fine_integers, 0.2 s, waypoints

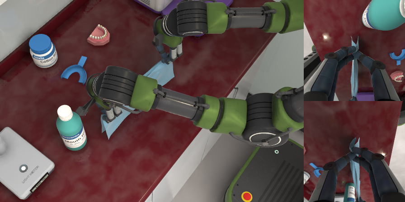R 578 204 133, 0 0 -100, -100 5 0, 0, tips 0 -6 145, 12 5 146, -12 0 146. L 593 457 133, 0 0 -100, 99 -14 0, 0, tips 0 6 146, 12 -5 147, -12 -5 147. Camera 188 794 1104, 30 -40 -87, -79 -61 1
57758,20395,13340,21585,-22789,63,0,0,-565,14498,1152,458,14644,-1152,50,14597,59320,45692,13265,23766,20539,-65,0,0,633,14553,1152,-465,14672,-1152,-532,14688

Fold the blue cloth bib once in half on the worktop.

57792,20387,13398,21566,-22808,70,0,0,826,13792,1152,-641,14110,-1151,-903,14136,59361,45708,13311,23836,20443,-69,46,0,-930,13794,1152,720,14100,-1151,694,14130
